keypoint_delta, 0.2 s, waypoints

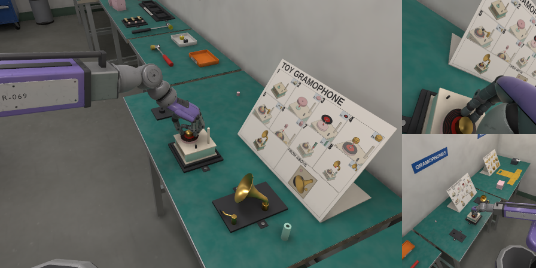R -44 605 782, -1 100 -1, 100 1 0, 29, tips 15 26 122, 23 69 123, 6 69 123, -9 31 78, -18 33 70. Base. Camera 692, 0 62 79, 100 1 0

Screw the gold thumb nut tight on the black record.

R499500498512500484494499523t500500500i500500501m500499500r500500499l500500501 B500500500
